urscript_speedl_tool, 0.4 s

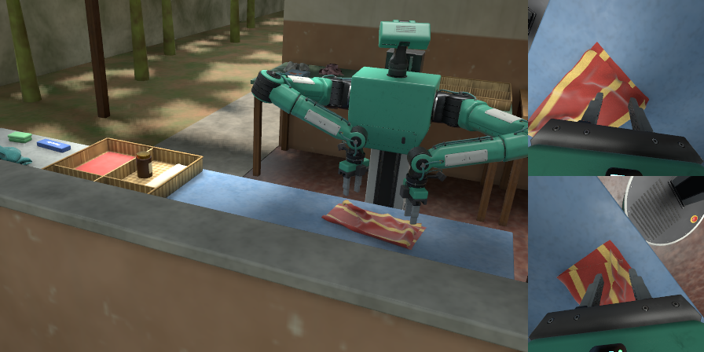R 346 824 1704, 0 100 1, 82 0 58, 45. L 517 825 1512, 0 100 0, 8 0 -100, 45. Base. Camera 903, 1 41 91, 100 -2 0

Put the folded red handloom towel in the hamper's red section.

speedl(in_tool([-0.033, 0.019, -0.009, 0.00, 0.00, 0.30]), a=5) # right
rq_move(150) # right
speedl(in_tool([-0.019, 0.039, -0.010, 0.02, 0.00, 0.60]), a=5) # left
rq_move(150) # left
set_base([0.000, 0.000, 0.000])
